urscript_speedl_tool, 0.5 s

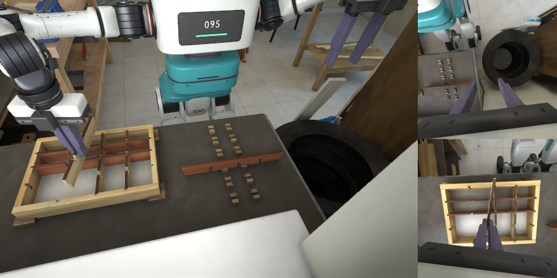R -302 461 350, 1 100 1, 100 -1 4, 5. L 352 277 528, 0 100 -1, 96 0 26, 63. Base. Camera 576, 4 75 66, 100 -5 0

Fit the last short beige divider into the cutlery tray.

speedl(in_tool([-0.027, -0.091, 0.028, -0.01, 0.00, -0.33]), a=5) # right
rq_move(254) # right
speedl(in_tool([0.000, 0.000, 0.000, 0.00, 0.00, 0.00]), a=5) # left
rq_move(130) # left
set_base([0.000, 0.000, 0.000])
